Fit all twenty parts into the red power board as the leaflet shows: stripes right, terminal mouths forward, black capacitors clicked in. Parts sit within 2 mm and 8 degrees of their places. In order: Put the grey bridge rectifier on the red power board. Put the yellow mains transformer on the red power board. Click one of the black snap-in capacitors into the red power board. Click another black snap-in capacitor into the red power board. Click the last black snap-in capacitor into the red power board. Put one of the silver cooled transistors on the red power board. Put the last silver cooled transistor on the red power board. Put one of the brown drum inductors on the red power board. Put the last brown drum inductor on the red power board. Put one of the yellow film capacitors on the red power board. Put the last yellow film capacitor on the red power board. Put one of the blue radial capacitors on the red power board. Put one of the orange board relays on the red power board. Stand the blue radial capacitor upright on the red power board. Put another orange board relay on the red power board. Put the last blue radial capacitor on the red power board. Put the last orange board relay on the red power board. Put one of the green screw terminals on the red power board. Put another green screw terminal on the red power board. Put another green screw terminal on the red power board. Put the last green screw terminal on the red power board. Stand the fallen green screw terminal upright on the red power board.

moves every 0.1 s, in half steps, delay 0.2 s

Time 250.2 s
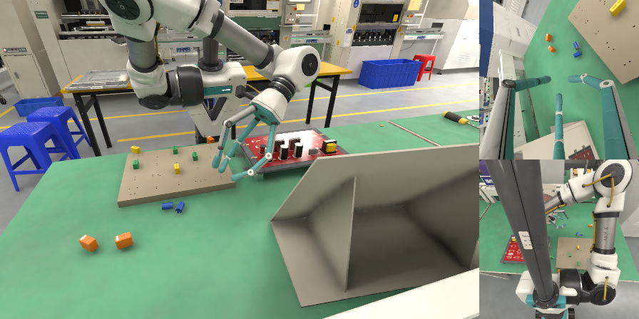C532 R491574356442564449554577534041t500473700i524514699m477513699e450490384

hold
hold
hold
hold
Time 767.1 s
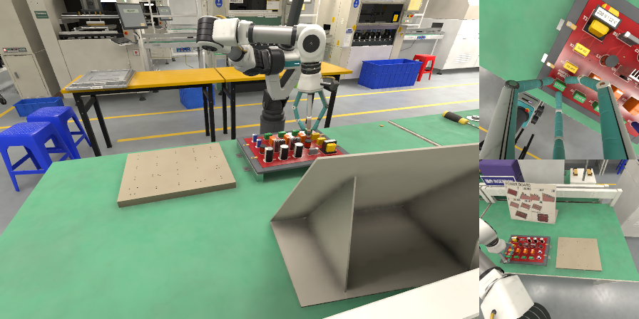C532 R562591447513599504404514475029t500479699i518510699m481510700e475518494

R496404501t500486500i512507500m488507500
R482380496500500503500t500492500
R461364487498500504500t500497500e507460520
R433366477499500506500e498466524
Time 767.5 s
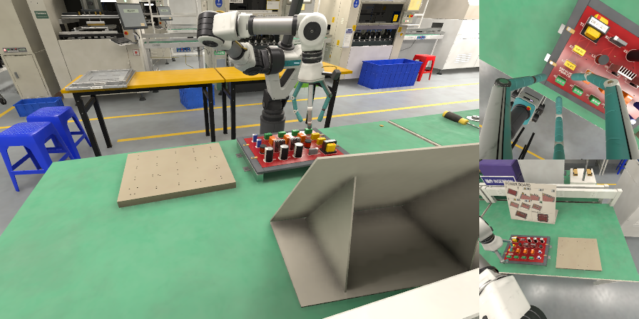C532 R561581447513599504404514475063t500461700i533519699m467519700e476514495

R406380467499500506500e491472524
R382408457498500507500
R365436450498500507500
R353460449499500508500
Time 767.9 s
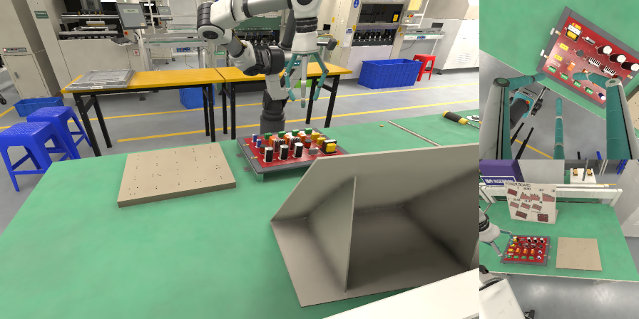C532 R550561442511599503404511475067t500460700i534520699m465520700e475508499

R349478447499500508500e467520509
R348490445497500510500e469522508
R348496445497500510500e475520506
R347498446497500510500
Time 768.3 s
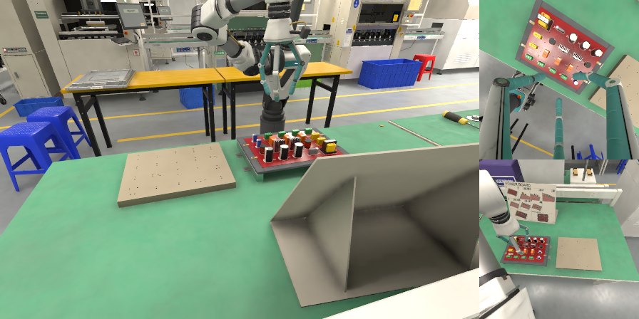C532 R527555433508600502403508475067t500460700i534520699m465520700e470509502

R347500446
R349500447498502507500
R356500449498500507500e506516488
R370502454498500507500e515510487
